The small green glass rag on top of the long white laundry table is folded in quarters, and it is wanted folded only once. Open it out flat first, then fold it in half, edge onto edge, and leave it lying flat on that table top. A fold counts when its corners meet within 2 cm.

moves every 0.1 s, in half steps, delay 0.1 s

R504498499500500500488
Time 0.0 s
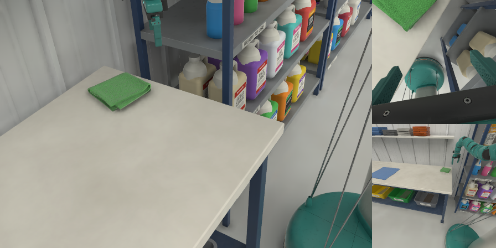C539 R463654556500600500479500598110e518590550

R493510483498494505500
R480526461494484511475
R472538446490476517500e503540503
R470540441488476518487e502544506
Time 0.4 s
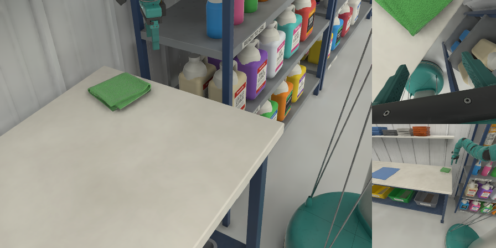C539 R459660549494600495470503595085e518595550

R469540443488476518500
R468540442488474518488
R468542442488474520500
R468540442488476520487
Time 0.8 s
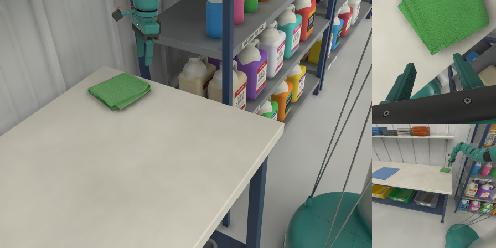C539 R452669537484598485452506588061e518603549

R468540442488476520500
R468538442488476520500
R477528458491482516500
R493514481
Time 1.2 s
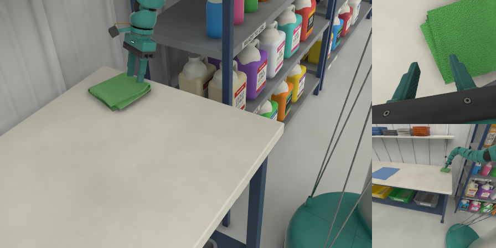C539 R445677526476594475438505578048e516609546

R501502497499498503500
hold
R502498499500500500503
R495512498497500510500
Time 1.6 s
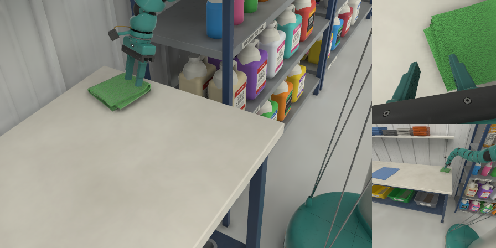C539 R445677526475593474437505578048e516609546

R487528494494500524500
R486540493493500531500
R485536489493500531500
R490536491494500524500
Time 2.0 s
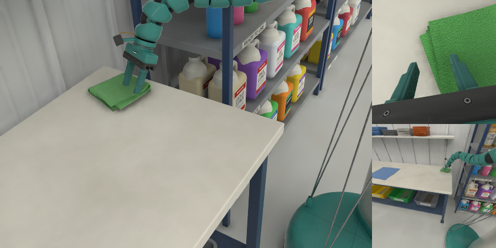C539 R442685525459586470437497578051e523621550

R494534496498500512489
R496526501500500504500
R492508507
R493496509
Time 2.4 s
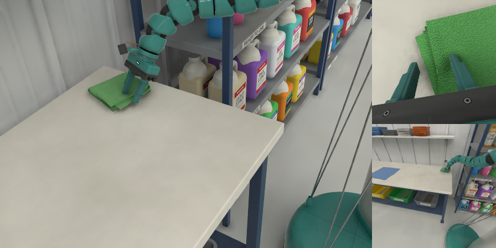C539 R440690525455584469437495578039e524624550

hold
R502498499
R502498499500500500493
hold
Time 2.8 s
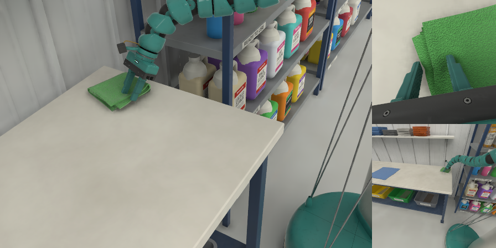C539 R439690526455584469437494578033e523624550

hold
hold
R502498499497500499500
R502496499487500490500
R500492500481500484490
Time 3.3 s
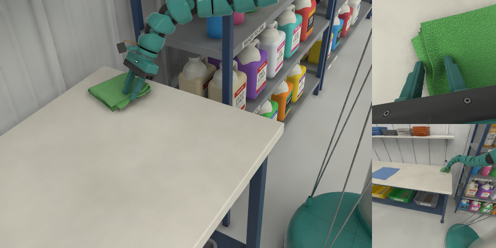C539 R439690526457584466437499578032e521623551

R494490507485500489490
R491492514494500496490
R495496509499500498490
hold
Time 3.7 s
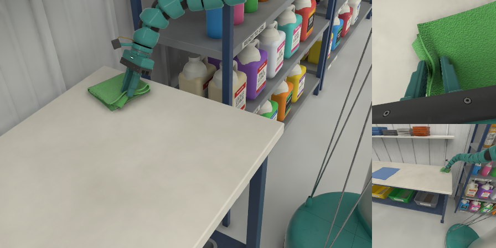C539 R437689528462583460437508578022e516618553

hold
R504498499501500502493
R504498499501500502493
hold
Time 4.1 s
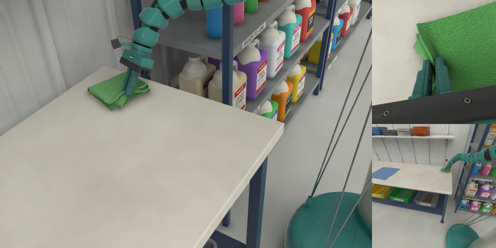C539 R438689528461583461437507578007e516619553

hold
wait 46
R502488499
R499454503
R498430505e498472507
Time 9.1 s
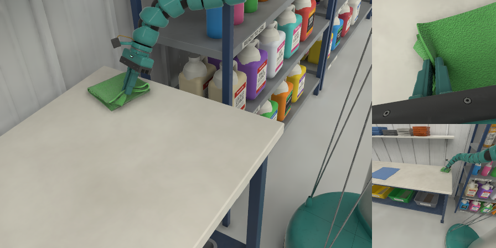C539 R437685528461583461437507578007e517618554

R500450504
R500478500
hold
hold
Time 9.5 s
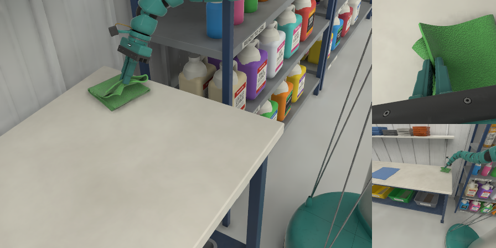C539 R437679529461583461437507578007e517615555

hold
hold
R503494497
R504494494
hold
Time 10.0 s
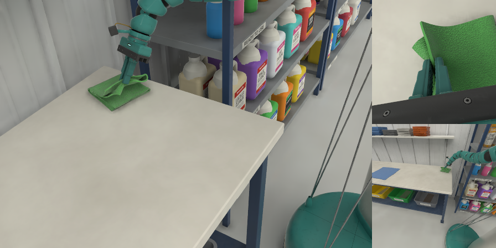C539 R437678529461583461437507578007e517615555

hold
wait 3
R502456484497510497500
R503418469491518495500
R504404455491522493500
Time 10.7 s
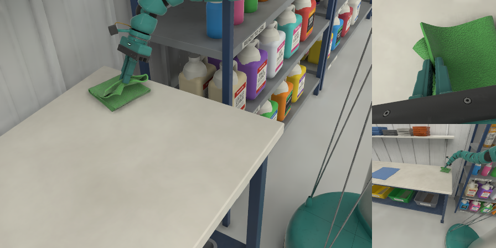C539 R437673526461583461441510580007e519613554

R504412449488524492500
R504422445487528490500
R502426445486530491500
R502426441486532491500e506454455
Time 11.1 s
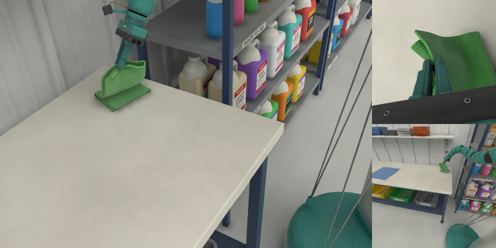C539 R437655516458582462458520588007e519605549

R505428438486532491500e501458452
R504426434486532491500e497464454
R502426435486532491500
R502432430486530491500e496460441
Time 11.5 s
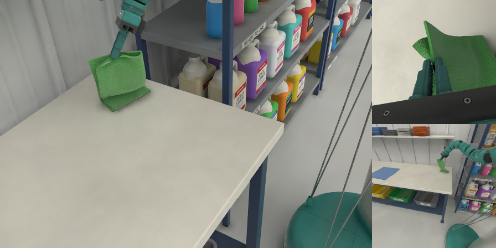C539 R437640504455581463481532593007e520596539

R505436427488530492500e495466439
R505446425487532490500
R503452421486532491500
R505462414486532491500
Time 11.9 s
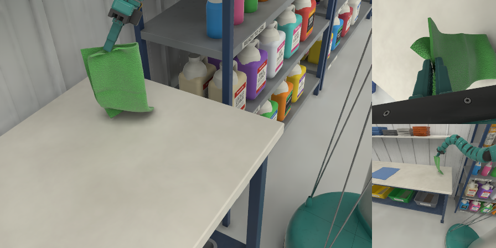C539 R437628488453581465505542591007e520588524

R507470413486532493500
R505472410486532493500
R505476410486532493500
R506478407486532491500
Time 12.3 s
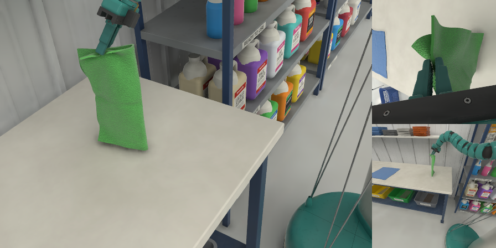C539 R438622470450581468528550582007e522579505

R505480416488530492500
R506484444494518496500
hold
hold
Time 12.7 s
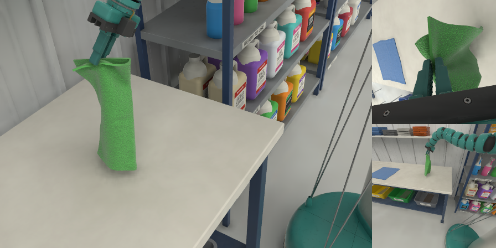C539 R438619455449581471544553572007e524570493

R503498503
hold
hold
hold
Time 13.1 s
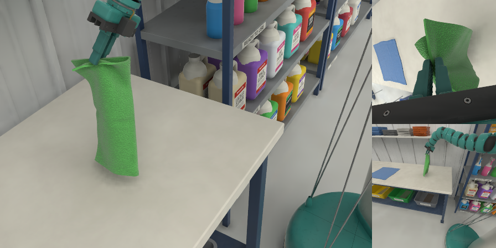C539 R438619456449581471544553572007e524570493

hold
hold
hold
hold
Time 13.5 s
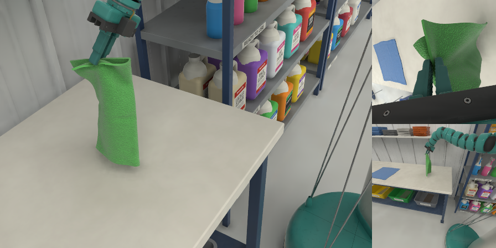C539 R438619456449581471544553572007e524570493

hold
hold
hold
hold
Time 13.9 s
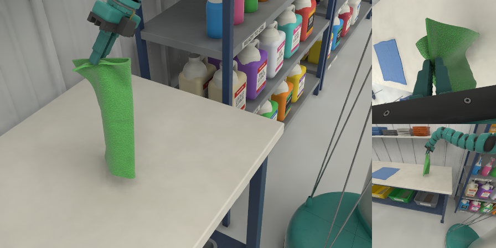C539 R438619456449581471544553572007e524570493

hold
hold
hold
hold
